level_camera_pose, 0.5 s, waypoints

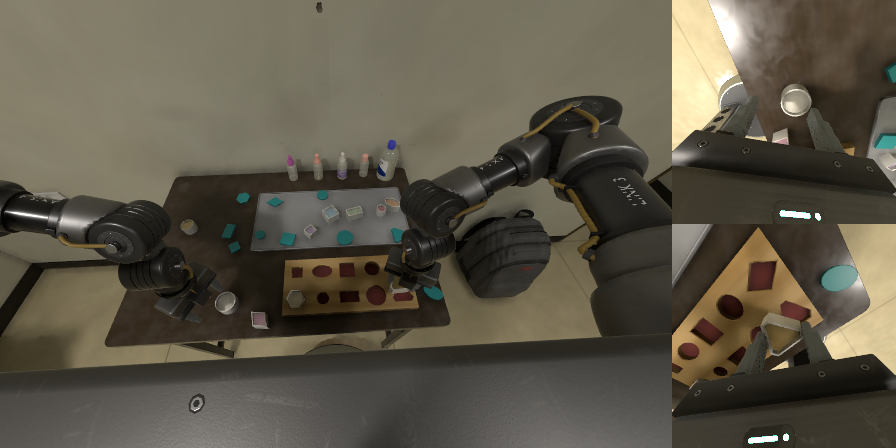R 170 602 221, 0 100 0, 92 0 -40, 48. L -318 602 170, 0 100 0, 39 0 92, 70. Base. Camera 688, 0 83 56, 100 0 0
R543650305500600500592500460048 L421650292500600500539500592070 B500500500

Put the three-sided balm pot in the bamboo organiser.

R542650306500600500592500460039 L420650292500600500539500592070 B500500461
